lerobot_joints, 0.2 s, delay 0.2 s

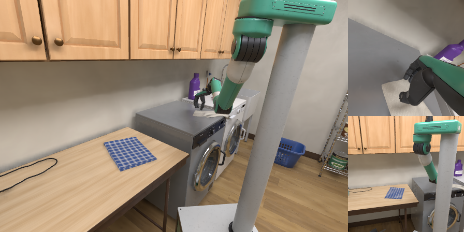R joints 101 31 77 21 -77 -34, 29 -704 918, 0 0 -100, 40 -92 0, 42, tips 22 27 153, 29 89 154, 6 89 155. Camera 517 780 1393, -17 -92 -35, -99 15 8
{"j1.pos": 101.4, "j2.pos": 31.1, "j3.pos": 76.5, "j4.pos": 20.8, "j5.pos": -76.9, "j6.pos": -34.2, "grip.pos": 36, "thumb_x.pos": 21.7, "thumb_y.pos": 26.6, "thumb_z.pos": 153.1, "index_x.pos": 29.5, "index_y.pos": 89.5, "index_z.pos": 154.4, "middle_x.pos": 5.7, "middle_y.pos": 89.3, "middle_z.pos": 154.6}

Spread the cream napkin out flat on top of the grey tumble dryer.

{"j1.pos": 100.3, "j2.pos": 27.5, "j3.pos": 75.5, "j4.pos": 18.6, "j5.pos": -71.3, "j6.pos": -31.2, "grip.pos": 26, "thumb_x.pos": 21.7, "thumb_y.pos": 36.2, "thumb_z.pos": 151.9, "index_x.pos": 29.5, "index_y.pos": 82.7, "index_z.pos": 153.3, "middle_x.pos": 5.7, "middle_y.pos": 84.8, "middle_z.pos": 153.4}
